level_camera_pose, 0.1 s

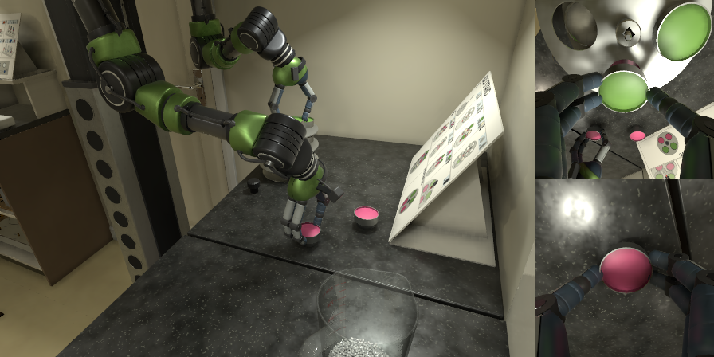R 51 459 610, 0 100 0, -69 0 -72, 45, tips 0 -31 145, 12 32 146, -12 31 146. L 45 313 897, 3 100 -7, 96 -1 28, 45, tips 0 31 145, 12 -30 146, -12 -31 146. Base. Camera 1353, -4 48 88, 100 7 0
R513615402500600500431500428045t500500500i500500500m500500500 L511578474503600493596499528045t500500500i500500500m500500500 B500500500

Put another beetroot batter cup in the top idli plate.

R513615402500600500431500428030t500512497i500490498m500489498 L511581475504600492596499528030t500488497i500511497m500511498
